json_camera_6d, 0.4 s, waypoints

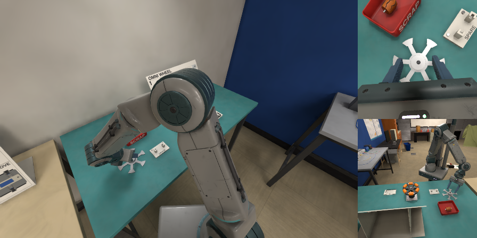R -237 170 644, 7 28 96, 99 11 -11, 60. Base. Head -2 43. Camera 621, 0 -73 -68
{"arm": {"position": [-0.237, 0.170, 0.644], "rotation": [0.136, -0.953, 0.270, 0.988, 0.111, -0.107], "gripper": 0.060}, "base": [0.000, 0.000, 0.000], "head": [-0.033, 0.750]}

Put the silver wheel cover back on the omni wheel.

{"arm": {"position": [-0.237, 0.189, 0.661], "rotation": [0.137, -0.953, 0.271, 0.988, 0.112, -0.105], "gripper": 0.052}, "base": [0.000, 0.000, 0.000], "head": [-0.035, 0.750]}
